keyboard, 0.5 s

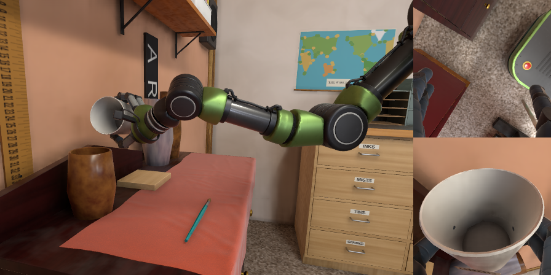R -228 63 644, -77 -3 64, 17 -97 16, 78, tips 0 -46 145, 12 49 147, -12 49 147. L 188 510 223, -13 99 11, 96 9 26, 126, tips 0 75 145, 12 -74 147, -12 -74 147. Camera 1164, 0 16 99, 100 -3 0

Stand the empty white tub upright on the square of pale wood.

R> d27 f53 w53 k28 e15 j19 x15
